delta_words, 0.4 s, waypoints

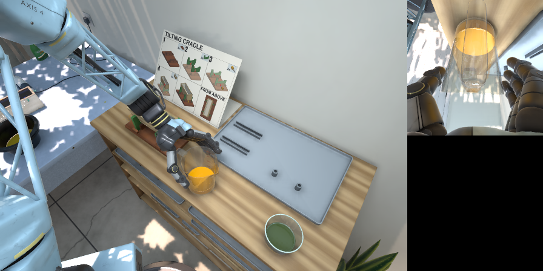R -42 644 398, 58 71 -41, 58 0 81, 128, tips 0 -77 176, 30 74 178, 0 75 178, -30 74 178. Base. Camera 756, -3 78 63, 100 4 0

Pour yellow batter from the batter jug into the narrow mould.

R left 10 up 17 away 8 tipaway 0 open 18t500493500i500511500m500511500r500511500 B500500500
